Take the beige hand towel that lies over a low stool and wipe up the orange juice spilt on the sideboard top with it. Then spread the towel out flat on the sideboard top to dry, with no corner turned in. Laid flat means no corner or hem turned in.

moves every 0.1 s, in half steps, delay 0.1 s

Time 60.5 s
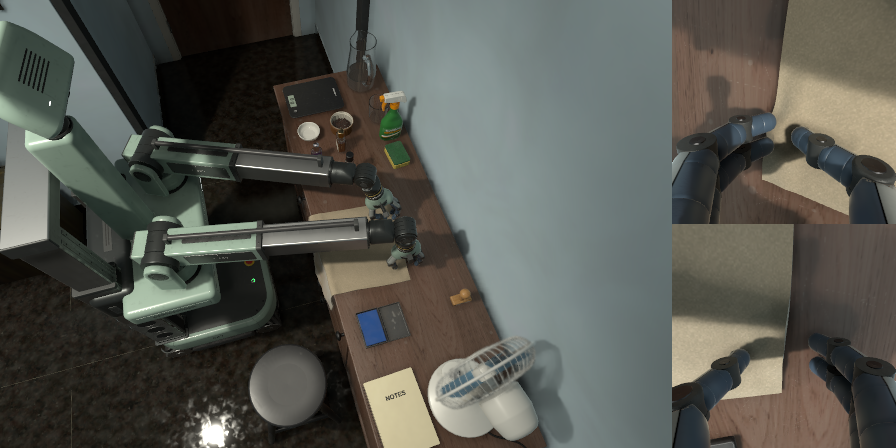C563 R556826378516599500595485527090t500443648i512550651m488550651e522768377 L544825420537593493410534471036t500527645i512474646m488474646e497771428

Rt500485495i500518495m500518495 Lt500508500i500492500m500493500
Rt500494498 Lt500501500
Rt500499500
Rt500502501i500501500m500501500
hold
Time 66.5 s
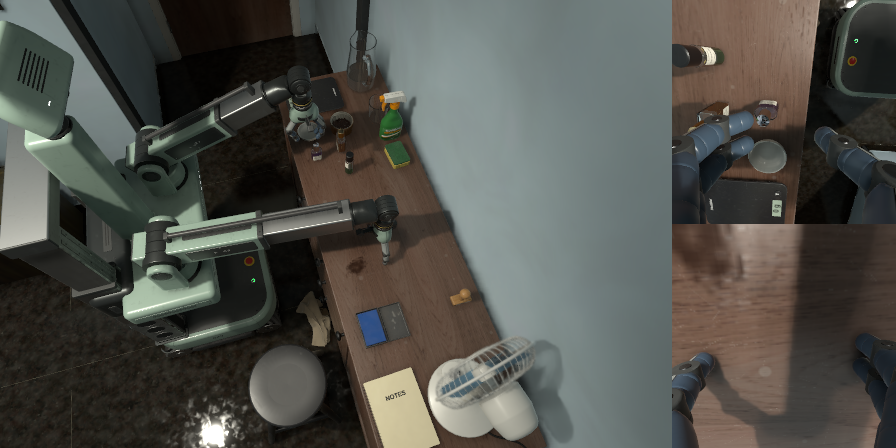C563 R535830397500600500473500596119t500431646i512567646m488568647e511771393 L476785474503600501404503473051t500535645i512467646m488466646e452735470

R500494500t500509500i500491500m500491500 L490500511
R498482498t500512500i500488500m500488500 L478502525
R491462494500504500500i500488500m500488500 L458506550500500498500
R478444486500508500500t500507500i500488500m500488500 L440508572503500496500
R452438472500520500500t500505500i500488500m500488500 L425510587503500494500
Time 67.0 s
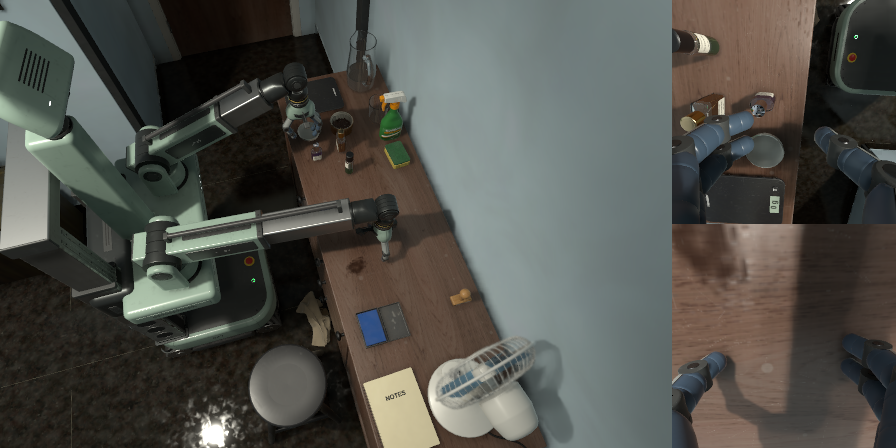C563 R534825396499600500475500597094t500443646i512554646m488554647e510767392 L470786481503600501404504473051t500535645i512467646m488466646e446736476

R428438456500530500500t500505500i500488500m500488500 L416512596
R405444445500538500500t500506499i500488500m500488500 L411516599503500496500
R393450435498542500500t500508499i500488500m500488500 L409518599
R386460429498544502500t500509500i500488500m500488500 L406522595504500501500
R384472425498542502500t500509500i500488500m500488500 L404524592
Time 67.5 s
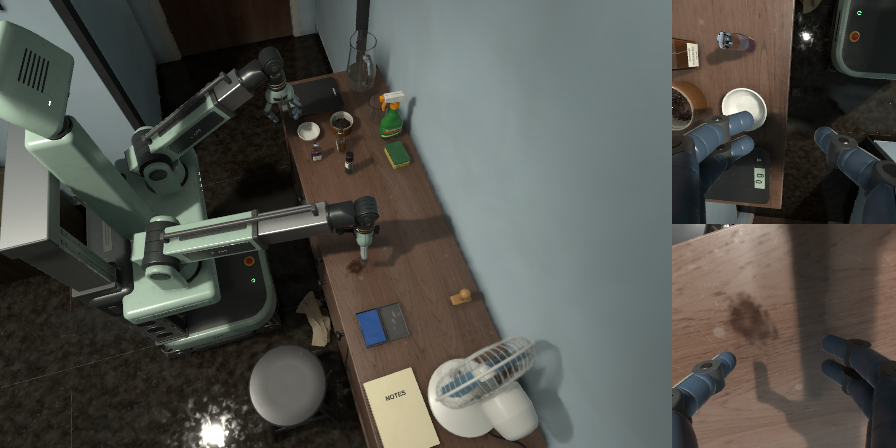C563 R518814386500600500497500600069t500452645i512537647m488538647e496759385 L455789500506600502404507473051t500535645i512467646m488466646e432739488

R383486421499540504500t500509500i500495500m500495500 L401524588
R383498419499538506500t500511500i500495500m500495500 L399524587501500504500
R384504417499536506500t500512500i500497500m500496500 L396524583
R386508415499536506500t500504500i500499500m500499500 L394524581501500506500
R391516418499536506500t500515497i500486497m500486497 L397522575
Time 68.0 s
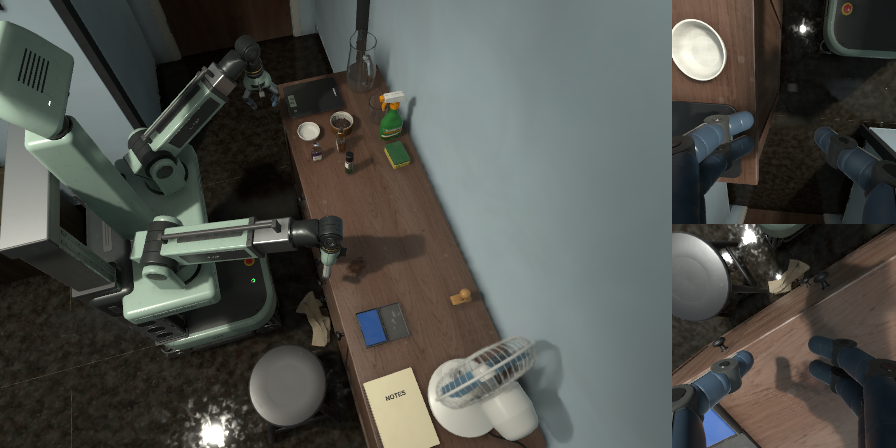C563 R490813368497600500528501596043t500468645i512528647m488528647e468758369 L431795520504600503404505473051t500535645i512467646m488466646e412745504

R398526425499536508500t500505500i500499500m500499500 L403520566
R419552439498538512500t500511497i500492498m500492498 L421514552
R438578454498538514500t500498501i500505501m500505501 L444510536500498502500
R464608472498538514500 L468506521
R480626485498538514500
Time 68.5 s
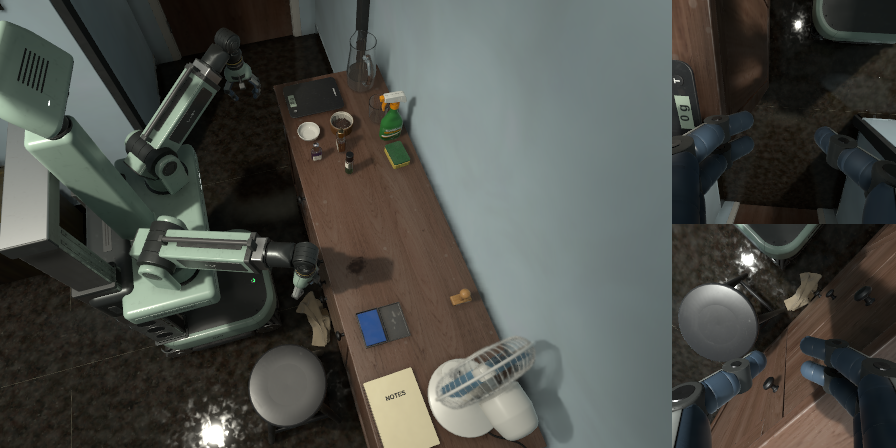C563 R473825356490600501553504585033t500474645i512524646m488524646e455769359 L416798531503600502404504473051t500535645i512467646m488466646e400748512

R491638493496536510500t500498501
R496640497497536506500
R498642502496536499500
R499642508495536495500
R494640511493536493500
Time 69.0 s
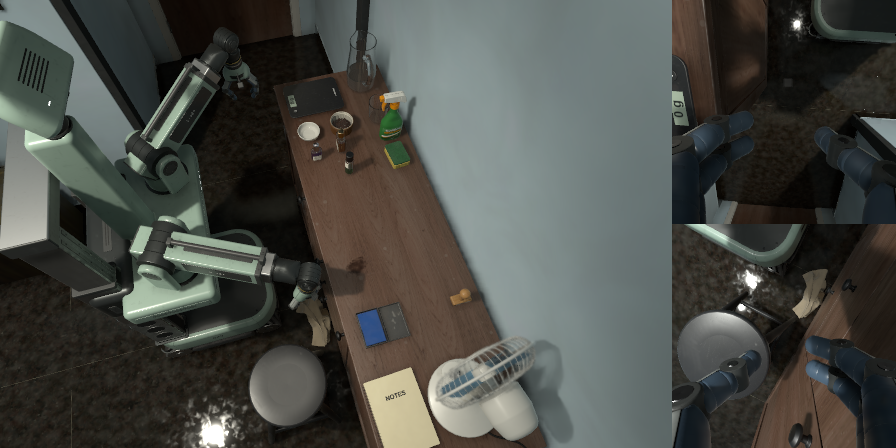C563 R472852355486599502571508570037t500472645i512526646m488526646e456787358 L416798531503600503404503472051t500535645i512467646m488466646e400748512

R490640515493536493500
R483638518495536491500
R477636521495534491500
R470630524495532491500 L500498500
R466620525497530491500
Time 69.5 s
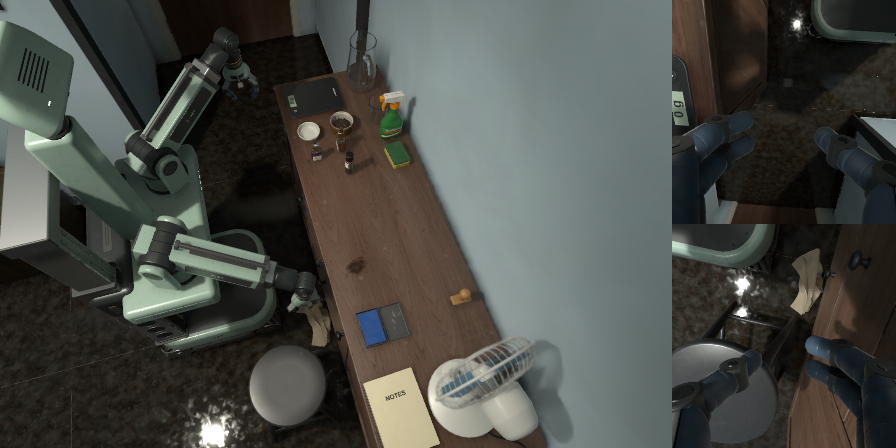C563 R469885359492600501588507547037t500472645i512526646m488526646e451814362 L416798531503600503404503472051t500535645i512467646m488466646e400748512

R470596522497524491500
R477568517499516494500
R486536510
R493516505500504500500
R498504502500502500500
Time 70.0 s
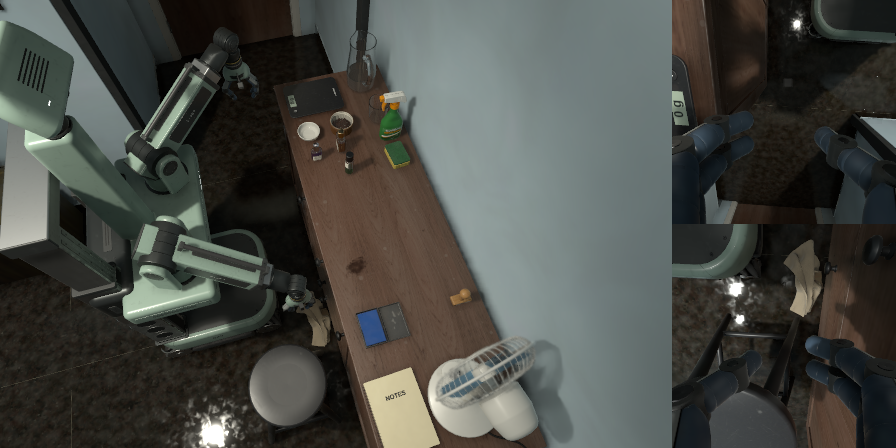C563 R464899362496600500593504536037t500472645i512526646m488526646e445825365 L416798531503600503404503472051t500535645i512467646m488466646e400748512

hold
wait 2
R502502500 L500502500
R502508500e500510500 L500508500e500510498
R500516500e500518500 L500516500e502518500
R500524500e500526500 L502524500e502526500
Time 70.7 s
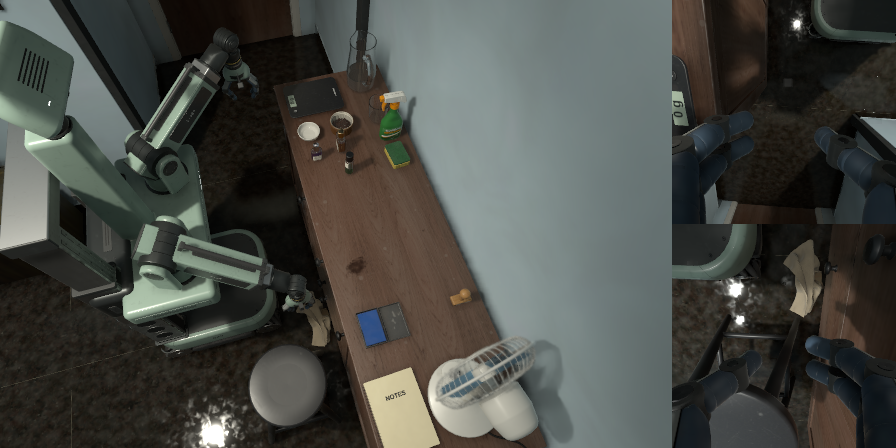C563 R464900363496600500593504535037t500472645i512526646m488526646e446826365 L415799531503600503404503472051t500535645i512467646m488466646e400749512

R500532500e500532500 L502532500e502534500
R500540500e500542500 L502540500e502542500
R500548500e500548500 L500548500e500550500
R500556500e500556500 L500556500e500556498
R500562500e502562498 L500562500e500562498
